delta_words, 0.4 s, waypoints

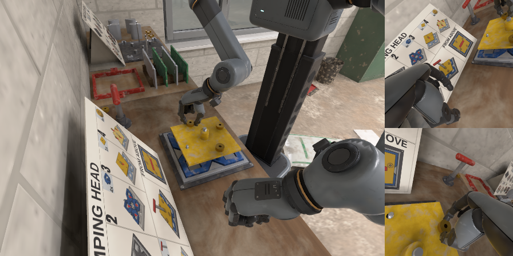R 6 462 559, 0 100 0, -91 0 42, 9, tips 17 29 123, 25 64 125, 6 45 64, -14 43 56. L 114 410 203, 0 100 0, 97 0 -24, 24, tips 17 -19 124, 26 -74 125, 6 -44 75, -13 -41 66. Camera 1324, 2 66 75, 100 -2 0

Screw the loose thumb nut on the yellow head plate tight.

R left 1 near 2 ccw 14 close 9t500499500i500501500m500500500r500500500 L right 0 open 1t500500500i500500500m500500500r500500500
